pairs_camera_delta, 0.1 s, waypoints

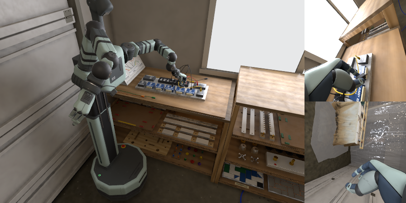R -277 67 721, -62 66 43, 5 58 -81, 11, tips 13 22 104, 13 56 105, 6 37 62, -8 34 55. L 244 -136 1588, 9 83 55, -89 32 -33, 2, tips 17 -29 104, 13 -48 105, 6 -38 52, -8 -37 47. Base. Camera 996, -3 -81 -58

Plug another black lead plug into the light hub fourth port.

R: position x=+0 y=+1 z=+0 rotation rx=+0.4 ry=-0.6 rz=-0.1 grip=+1 thumb thumb_x=+0 thumb_y=+0 thumb_z=+0 index index_x=+0 index_y=+0 index_z=+0 middle middle_x=+0 middle_y=+0 middle_z=+0 ring ring_x=+0 ring_y=+0 ring_z=+0 | L: position x=-8 y=-8 z=+2 rotation rx=+2.5 ry=+1.7 rz=+3.0 grip=-2 thumb thumb_x=+0 thumb_y=-9 thumb_z=-3 index index_x=+1 index_y=+9 index_z=-3 middle middle_x=+0 middle_y=+0 middle_z=+1 ring ring_x=+0 ring_y=+1 ring_z=+0 | base forward=+0 left=+0 turn_left=+0.0
